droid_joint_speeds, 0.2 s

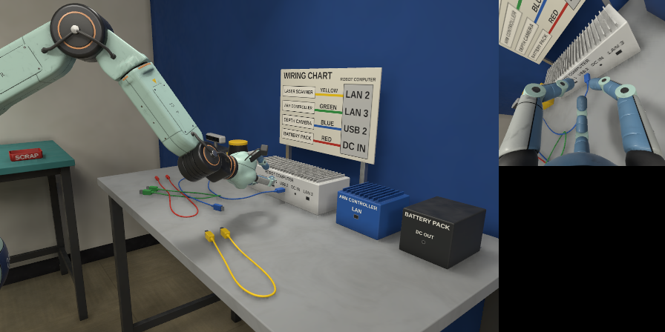R joints 28 46 94 -57 -52 -160, 685 -193 113, 92 25 -32, -25 -27 -93, 27, tips 0 -22 146, 18 11 147, -18 11 146. Torso joints 280. Base. Camera 87 -973 381, 56 80 -24, 82 -57 0

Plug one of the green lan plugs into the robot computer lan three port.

[-0.21, -0.34, 0.36, 0.38, 0.56, 0.34, 0.81, 0.000, 0.000, 0.000, 0.000, 0.000, 0.000, 0.000, 0.000, 0.000, 0.000, 0.000, 0.000, 0.00]
